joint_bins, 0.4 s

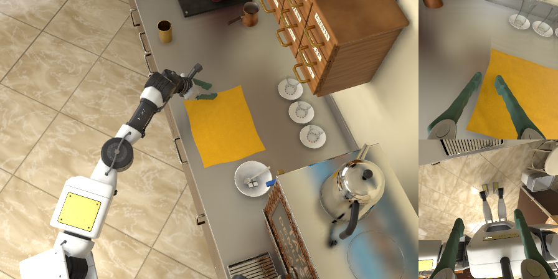R joints 170 -3 -117 62 64 115 -58, 473 35 283, -36 1 -93, 0 -100 -1, 124. L joints 143 54 -114 19 -51 32 -103, 761 839 49, 68 8 -73, 13 -99 1, 34. Torso joints 252. Camera 473 -31 1591, 13 39 -91, 95 -31 0

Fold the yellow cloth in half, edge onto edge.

128 128 128 128 128 128 128 255 112 110 58 110 186 180 197 69 128
